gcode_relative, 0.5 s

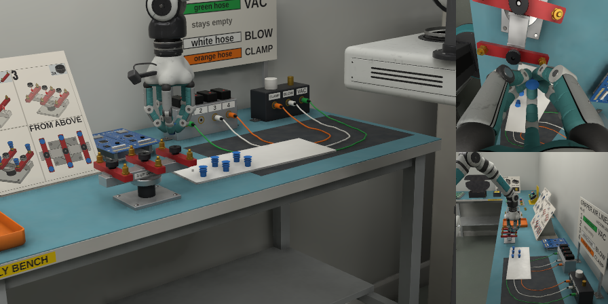R 511 351 1013, 0 0 -100, 68 -73 0, 12, tips 0 -13 146, 13 -5 146, 8 12 147, -8 11 147, -13 -5 147. Camera -722 1301 1399, 71 -64 -28, -67 -74 -3

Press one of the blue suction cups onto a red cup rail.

G91 G1 X-52.9 Y125.9 Z11.5 A0.0 B-0.2 C4.9 S0.0
